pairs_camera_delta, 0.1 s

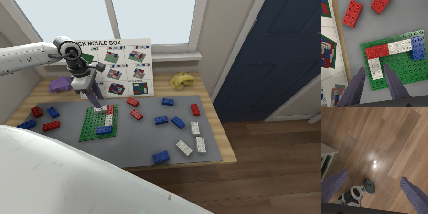R 539 318 270, 0 63 78, 39 72 -58, 128. L -297 -26 598, 0 62 78, 9 78 -62, 45. Base. Head 22 51. Camera 531, 0 -63 -78

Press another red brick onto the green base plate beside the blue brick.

R: position x=+0 y=+0 z=+0 | L: position x=+44 y=-24 z=-5 rotation rx=-0.5 ry=+7.5 rz=+9.3 | base forward=+0 left=+0 turn_left=+0.0 | head pan=-0.1 tilt=+0.0
